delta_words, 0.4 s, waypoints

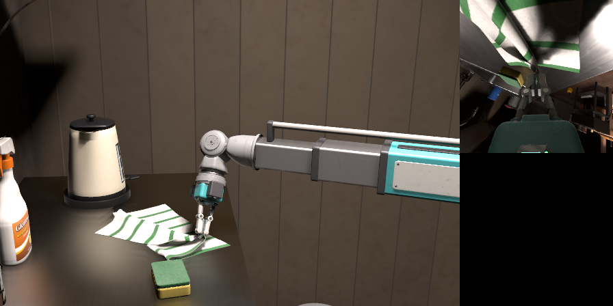R -60 529 1128, -16 83 -54, 87 38 32, 2. Camera 1486, 0 30 96, 100 0 0

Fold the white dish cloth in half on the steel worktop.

R right 16 up 6 away 7 tipnear 5 cw 9 tipright 6 open 3
